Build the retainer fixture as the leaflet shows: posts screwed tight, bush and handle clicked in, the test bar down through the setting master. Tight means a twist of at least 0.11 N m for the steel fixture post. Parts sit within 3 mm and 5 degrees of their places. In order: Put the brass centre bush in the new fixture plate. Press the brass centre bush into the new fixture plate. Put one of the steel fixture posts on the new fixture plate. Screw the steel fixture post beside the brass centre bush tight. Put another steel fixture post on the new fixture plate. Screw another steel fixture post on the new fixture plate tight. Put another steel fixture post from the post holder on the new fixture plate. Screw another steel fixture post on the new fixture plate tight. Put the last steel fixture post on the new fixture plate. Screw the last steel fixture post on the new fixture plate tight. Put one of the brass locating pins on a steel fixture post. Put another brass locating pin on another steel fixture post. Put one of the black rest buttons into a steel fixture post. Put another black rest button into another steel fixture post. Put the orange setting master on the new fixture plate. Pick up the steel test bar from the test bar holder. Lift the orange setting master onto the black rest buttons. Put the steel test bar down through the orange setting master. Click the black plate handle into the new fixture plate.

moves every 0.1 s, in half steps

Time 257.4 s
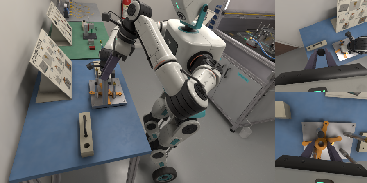C539 R470663440497600509484491598053e486586507 L477593387459591497493500600033e539565331

R500498500500500500490
R502498501500500500490
hold
R500498500
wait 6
R502496501
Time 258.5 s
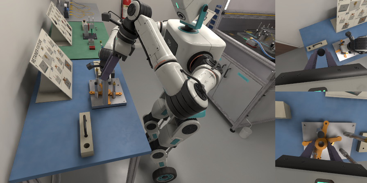C539 R470663440497600509484491598053e486586507 L477593387459591497493500600033e539565331

hold
hold
hold
R499484508495502498500
R499470517488504497500
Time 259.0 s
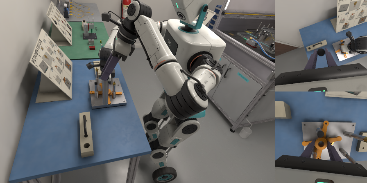C539 R470662441498600508485492599053e486586509 L476593386459591497493500600033e539565331

R497458521486510496500
R497450523490516498500
R493438525495524498500
R491428526498530499500
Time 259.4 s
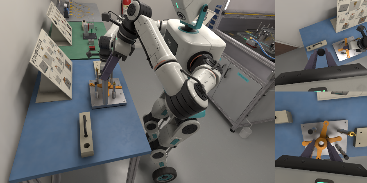C539 R469651446500600500497500600053e486582519 L476593387459591497493500600033e539565331

R489420524500528500500
R491418520502524501500
R493428512502522501500
R497444507501522498500
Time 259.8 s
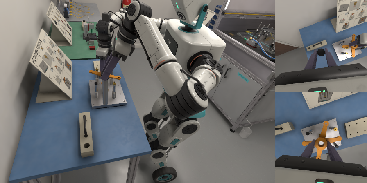C539 R466634450499600500516500599053e487573522 L477593387459591497493500600033e539565331

R498468504500528500500
R499488502500534500500
R500500500500536500500
R500502500500536500500
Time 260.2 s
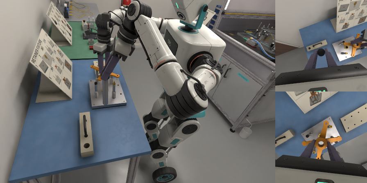C539 R466630451500600500540500592053e487571522 L477593387459591497493500600033e539565331

R500502500500536500500
R502502501500536500500
R502504501500530500500
R500506500500524500500
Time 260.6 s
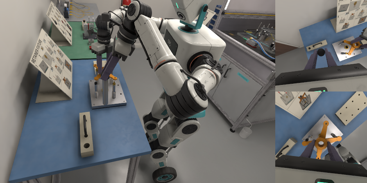C539 R466631451500600500562500578053e487571522 L477593387459591497493500600033e539565331

R500504500500514500500
hold
hold
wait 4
R502500501
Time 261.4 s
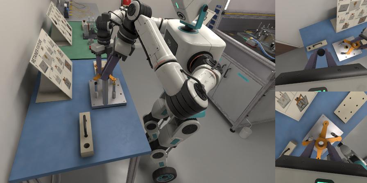C539 R466632450500600500567500574053e487572522 L477593387459591497493500600033e539565331

R504504502
R504508502
R502510501
R502510501
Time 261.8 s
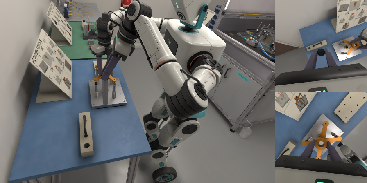C539 R466634451500600500567500574053e487572523 L477593387459591497493500600033e539565331

R500510500
R500510500
R500510500
R502510501
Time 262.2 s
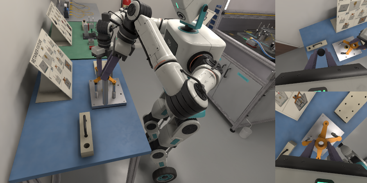C539 R466636451500600500567500574053e487574523 L477593387459591497493500600033e539565331

R501510503
hold
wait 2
R500502500500500500529
hold
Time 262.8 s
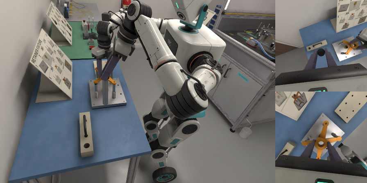C539 R466638451500600500567500574053e487574523 L477593387459591497493500600033e539565331

hold
hold
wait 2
R502498501
hold
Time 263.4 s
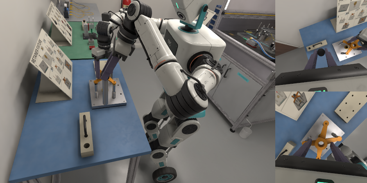C539 R466638451500600500567500574082e487575523 L477593387459591497493500600033e539565331

hold
hold
R500478500
R501454503501498503500
R500430515504490506500
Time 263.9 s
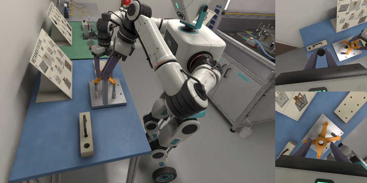C539 R466633451499600500566500575082e487572523 L476593387459591497493500600033e539565331

R496420533507482510500 L502496505
R492440562509476510500 L498494523499506502500
R490468587510476513500 L492490547499512502500
R486484601510478513500e525486583 L487488575500518500500
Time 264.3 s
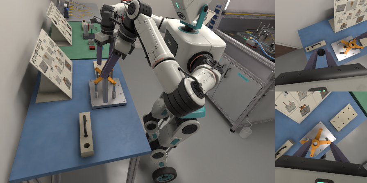C539 R465621463490599505553501585082e490565532 L476593391458591499497500600033e536564333

R487492604508478512500 L484486596500522500500
R487494604508478512500 L483486604501524503500
R487494604508478512500 L482486606501524503500
R488494602506478511500 L484486606501524503500
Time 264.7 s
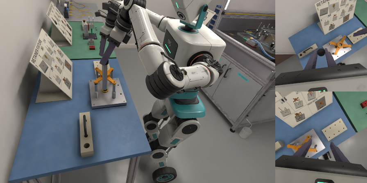C539 R462619486479597508538501592082e498565552 L472591413459591506514500599033e524560345

R489494600506480511500 L484488605499526502500
R488494602505480513500 L484488605501526503500
R489492600505478513500 L483488604501524503500
R489494598505480513500 L483492602501526503500
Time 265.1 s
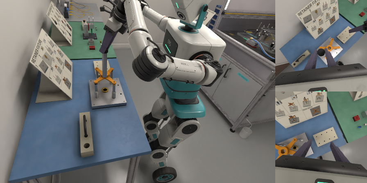C539 R459617508469595507522501597082e512570570 L468589436460591514533500594033e515558361

R490494592503482512500 L485502594499526502500
R493496571502484510500 L490516561502516501500
R494496548502490505500 L496524529
R497496521501496503500 L499516506
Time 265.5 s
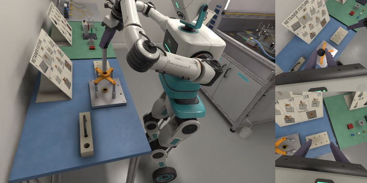C539 R457617524461592504511500599082e525574581 L465593451462590519544500590033e510559370

hold
R500500500 L502496501
hold
hold
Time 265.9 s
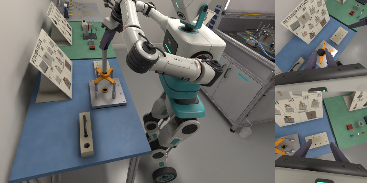C539 R457616525461592504511500599082e526574581 L465594451462590519544500590033e510559371

L501496498
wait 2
L503502499498500499500
L503508499
L503512499
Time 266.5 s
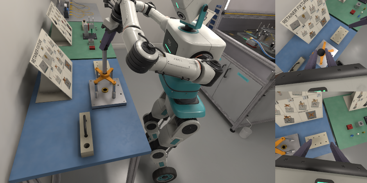C539 R457616525461592504511500599082e526574581 L465595451462591518544500590033e510560371

L501514498
L500516500
L500522500
L502534501498500499500
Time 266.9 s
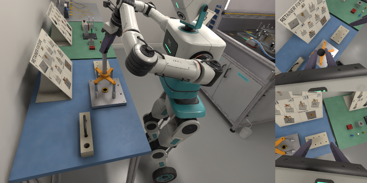C539 R457616525461592504511500599082e526574581 L465600451462591519544500590033e510562370

L501546498
L501552498
L501554498
L503554499
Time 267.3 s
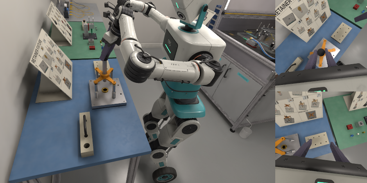C539 R457616525461592504511500599082e526574581 L465611451463591518544500590033e509568368

L503554499
L501552498
L501548498
L503536499e501516494
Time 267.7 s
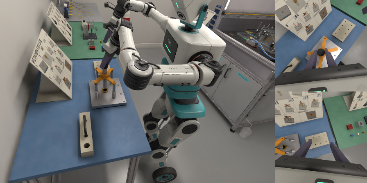C539 R457616525461592504511500599082e526574581 L465624451463591518544500590033e508575367

L503526499e501506498
Re502496501 L502520501
L503518499
L501518498
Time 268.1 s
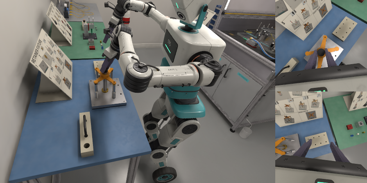C539 R457616525461592504511500599082e526574581 L465630451463591519544500590033e508577366

L501516498
L501508498
hold
hold
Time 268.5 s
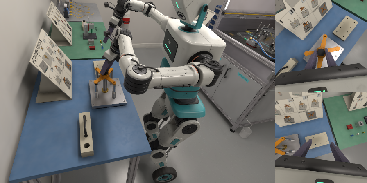C539 R457616525461592504511500599082e526574581 L465632451463591519544500590033e508578366

L501502498500500500540
L501502498500500500540
L501502498498500499540
L501502498498500499540
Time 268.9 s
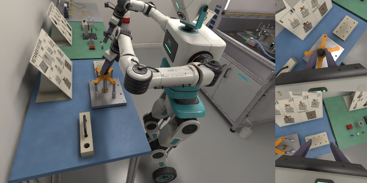C539 R457616525461592504511500599082e526574581 L465632451463591518544500590040e508578366

L501502498500500500540
L500500500500500500540
L500500500500500500540
L501500503500500500540
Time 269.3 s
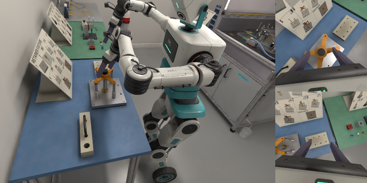C539 R457616525461592504511500599082e526574581 L465632451463591519544500590110e509578366

hold
L500500500
L499496497
L499478493500494500500
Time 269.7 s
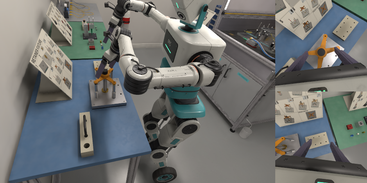C539 R457616525461592504511500599082e526574581 L465632450463591518544500590117e509578366

L497458483500488500500
L491454452500480500500
L486464417500472500500
L485488400500472500500
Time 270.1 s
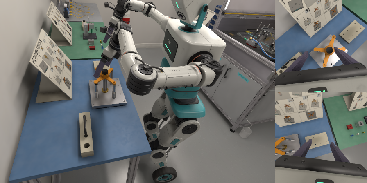C539 R457616525461592504511500599082e526574581 L463623438460591512528499596117e511574360

L483510394500474500500
L483524394498476499500
L483526394498478499500
L483526394498480499500
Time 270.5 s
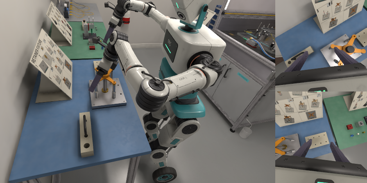C539 R457616525461592504511500599082e526574581 L460628414459591505511500599117e520577346

L483528394500480500500
L483528394500478500500
L485530395498478499500e545512457
L485538400497476501500e540512465
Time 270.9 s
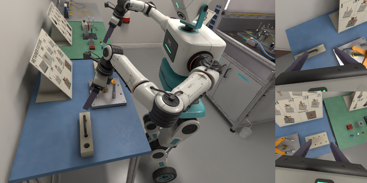C539 R457616525461592504511500599082e526574581 L456634391459591498494500600117e530580335

L485548406499474502500e537516470
L488564418500474500500
L491578432498476499500
L494582458498480499500
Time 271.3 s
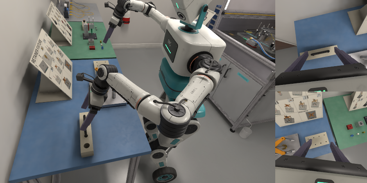C539 R457616525461592504511500599082e526574581 L454650374460591490476500597117e536586331

L497572481499484502500
L500556496
L501540498
L500522500500500500500
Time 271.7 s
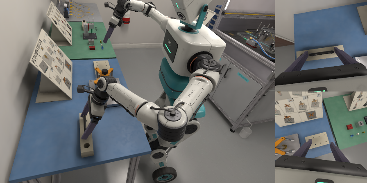C539 R457616525461592504511500599082e526574581 L454661373460591488471500596117e536591331

hold
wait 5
L500500500500500500460
L500500500500500500460
L500500500500500500460
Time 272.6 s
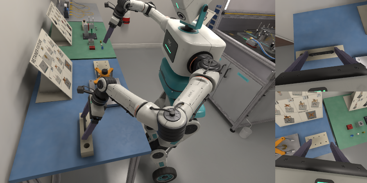C539 R457616525461592504511500599082e526574581 L454661373460591488471500596117e536591332

hold
L500502500500500500460
L500502500500500500490
L500502500500500500490
L500502500500500500490
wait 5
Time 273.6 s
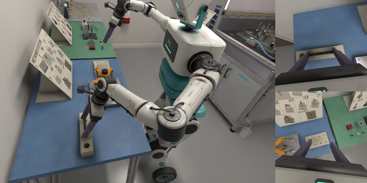C539 R457616525461592504511500599082e526574581 L454661373460591488471500596099e536591332

L500482500
L505464502
L528456517
L555462533e510480491
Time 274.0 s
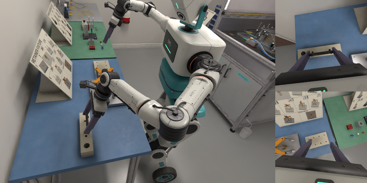C539 R457616525461592504511500599082e526574581 L458654376460591488471500596099e537589331

L576478545
L587494551
L589502555
L590504557
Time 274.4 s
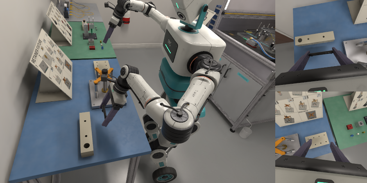C539 R457616525461592504511500599082e526574581 L477653387459591488471500596099e539589329

L585504564
L580506572e458506530
L567506582
L552506591
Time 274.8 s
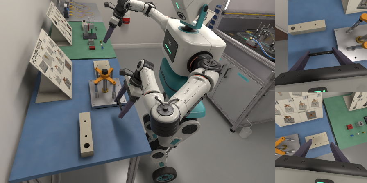C539 R457616525461592504511500599082e526574581 L493654403460591488471500596099e531591335

L532508600
L515506605e418516601
L497506606e425490611
L484504605e439486609
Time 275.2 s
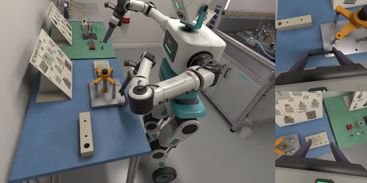C539 R457616525461592504511500599082e526574581 L495655426460591487471501596099e513593357

L474504604e452482603
L470506603e463476599
L469506600e473484595
L471510594
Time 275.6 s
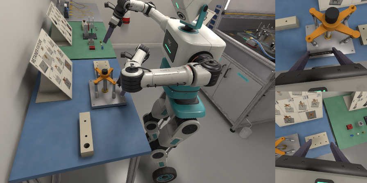C539 R457616525461592504511500599082e526574581 L488657448461591487470501596099e505589380

L477514571
L486516546
L493510521
hold
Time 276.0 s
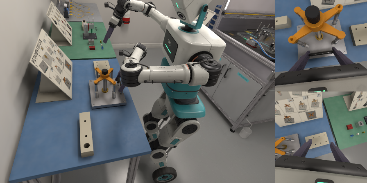C539 R457616525461592504511500599082e526574581 L486660457460591488471500596099e504591391

hold
L500500500
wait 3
L500502500
L502506501
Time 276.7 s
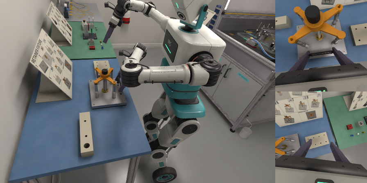C539 R457616525461592504511500599082e526574581 L486660457460591488471500596099e504592391

L503510499
L503510499
L500510500
L499510502
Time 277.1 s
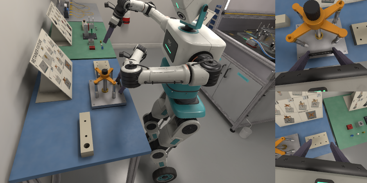C539 R457616525461592504511500599082e526574581 L486662457460591488471500596099e504593391

L500510500
L500510500
L500510500
L500506500
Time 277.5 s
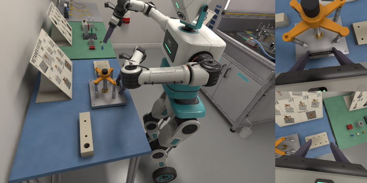C539 R457616525461592504511500599082e526574581 L486664457460591488471500596099e504594391

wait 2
L500508500
L500512500
L500518500
L500522500
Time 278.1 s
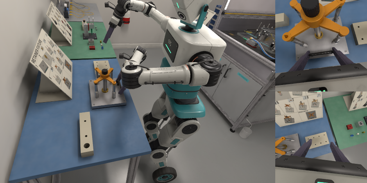C539 R457616525461592504511500599082e526574581 L486665457460591488471500596099e504594391

L500526500501500498500
L500528500
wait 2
L500520500
L500510500
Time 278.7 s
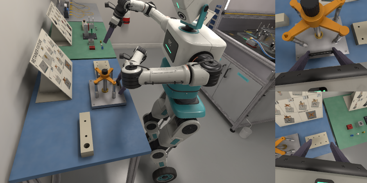C539 R457616525461592504511500599082e526574581 L486665457459591487471500596099e504594391

R497500501 L500502500
L500496500
L500494500
hold
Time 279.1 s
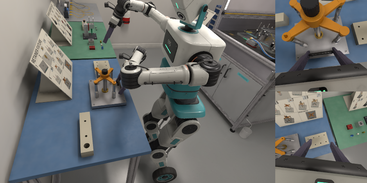C539 R457616525461592504511500599082e526574581 L486665457460591488471500596099e504594391

hold
L500498500
hold
hold
hold
L500500500
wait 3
L500500500500500500519
hold
